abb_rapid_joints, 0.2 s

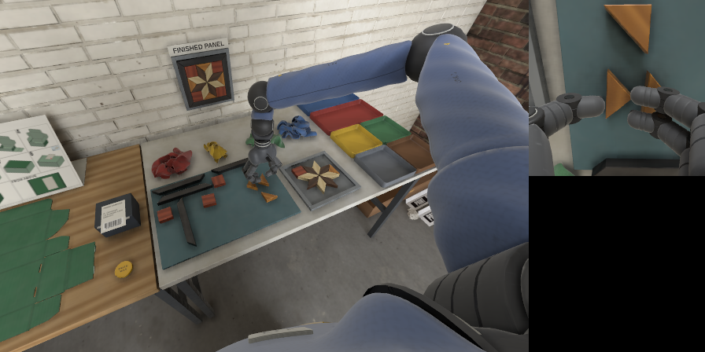R joints 94 40 -112 107 -70 -3 60, 719 -216 843, 0 0 -100, -10 100 0, 26, tips 0 -25 159, 15 24 160, -15 23 160. Torso joints 724. Camera 132 -31 1538, 63 -21 -75, -31 -95 0
MoveAbsJ [94.1,39.8,-111.9,106.6,-70.4,-2.7,60.0], vmax, fine, tool0;
g_MoveTo 25.9;
Set_thumb [0.0,-24.8,158.8];
Set_index [15.2,23.8,159.8];
Set_middle [-15.2,23.4,160.0];
Set_torso [724.2];

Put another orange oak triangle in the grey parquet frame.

MoveAbsJ [93.5,39.8,-112.0,106.2,-70.0,-3.1,59.7], vmax, fine, tool0;
Set_thumb [0.0,-24.8,158.9];
Set_index [15.2,23.9,159.7];
Set_middle [-15.2,23.3,159.9];
